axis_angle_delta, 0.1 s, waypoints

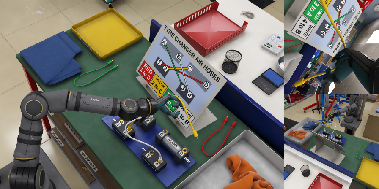R 637 -162 283, 51 -81 -29, 85 52 5, 14, tips 15 21 90, 14 58 91, 5 37 62. Base. Camera 36 -594 1315, 41 45 -80, 77 -63 4

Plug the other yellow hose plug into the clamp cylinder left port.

position: 0.0 0.0 -0.1; rotation: 0.86 -0.51 -0.01 0.4; gripper: 1.3; thumb: 0.0 -0.1 0.1; index: 0.0 0.0 0.0; middle: 0.0 -0.1 0.1
base: 0.0 0.0 0.0
